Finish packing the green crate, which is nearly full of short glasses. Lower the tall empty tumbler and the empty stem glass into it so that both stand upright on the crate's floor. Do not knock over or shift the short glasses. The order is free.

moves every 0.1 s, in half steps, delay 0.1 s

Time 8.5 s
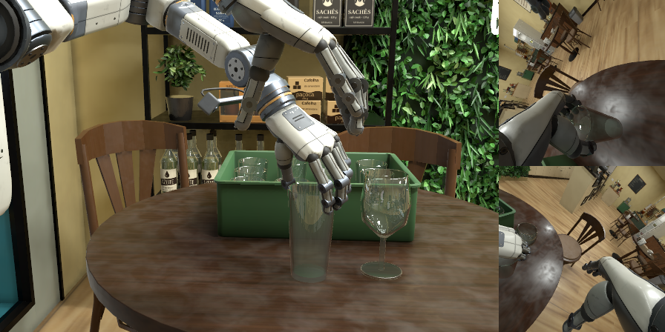C513 R512520395500600500600500492096t515488623i521606624m504606625r487607622l472604602e475475329 L523556445520597516438500579063t516492625i521414626m504413626r488419622l473418609e451480494

L501436502500486500500
L504418507500482500500
L505408513500482500500
L509406527500482500500
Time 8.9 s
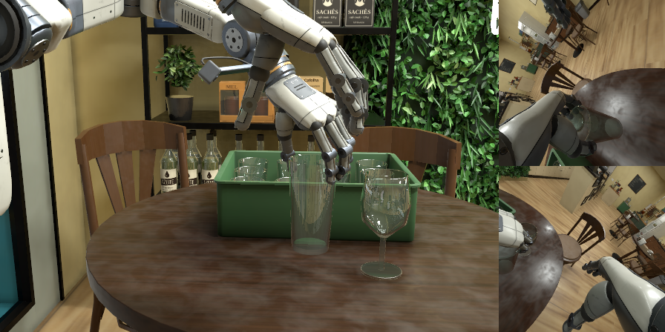C513 R512520395500600501600500492096t515488623i521606624m504606625r487607622l472604602e475475329 L524544446519597518431500573063t516492625i521414626m504413626r488419622l472418609e448477494

L517414545500482500500
L525430564500482500500
L529448577500480500500e489504506
L534470586500480500500e497508504
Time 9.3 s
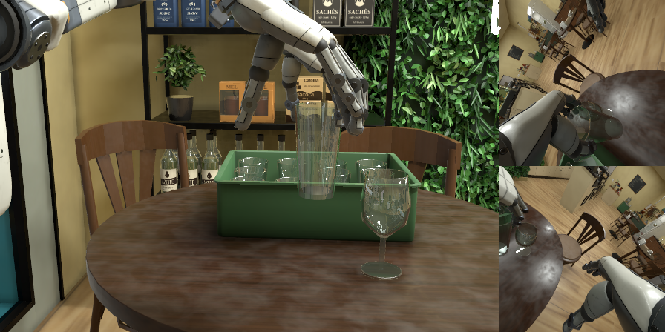C513 R512520395500600501600500492096t515488623i521606624m504606625r487607622l472604602e475475329 L527526455516597520422500563063t516492625i521414626m504413626r488419622l472418609e444475495

L535486592500482500500
L536494594500482500500t499482498m501507499
L538498593500482500500
L536502585502482499500
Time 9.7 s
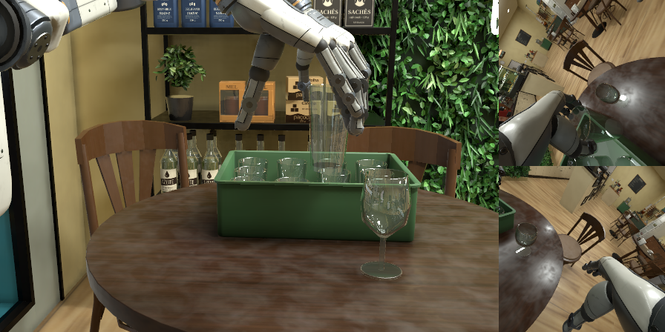C513 R512520395500600501600500492096t515488623i521606624m504606625r487607622l472604602e475475329 L535522475513597521414500550063t516492625i521414626m504413626r488419622l472418609e444476496

L529508573502480499500
L521518552500480500500
L512524532500482500500
L507516514
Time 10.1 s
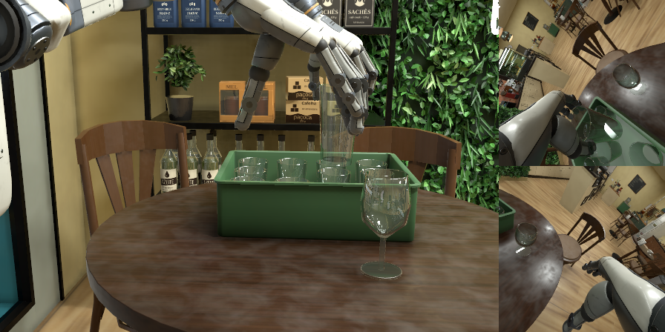C513 R512520395500600500600500492096t515488623i521606624m504606625r487607622l472604602e475475329 L541524492509597523407500537063t515492624i521414626m504413626r488419622l472418609e448476494

L502504504502496499500
hold
hold
L501514506
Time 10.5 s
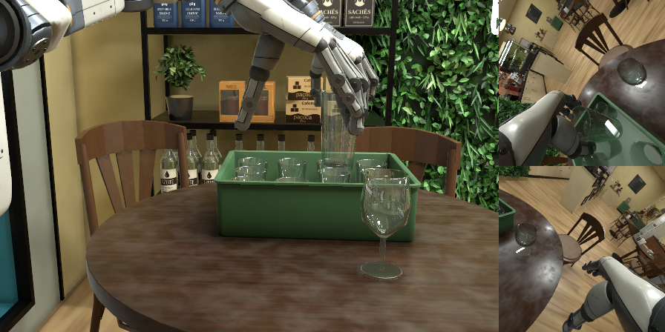C513 R512520395500600500600500492096t515488623i521606624m504606625r487607622l472604602e475475329 L541527493508597524406500533063t515492624i521414626m504413626r488419622l472418609e449476494

L504534512
L503554510
L502566504
L500570500
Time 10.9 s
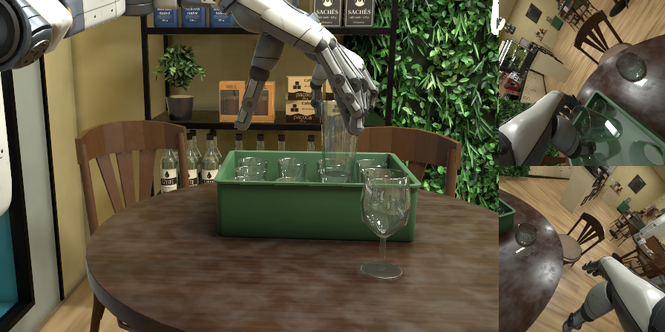C513 R512520395500600500600500492096t515488623i521606624m504606625r487607622l472604602e475475329 L542533495508597524406500533063t515492624i521414626m504413626r488419622l472418609e450478494

L501564497
L501556497
L500548500
L500540500e509504495
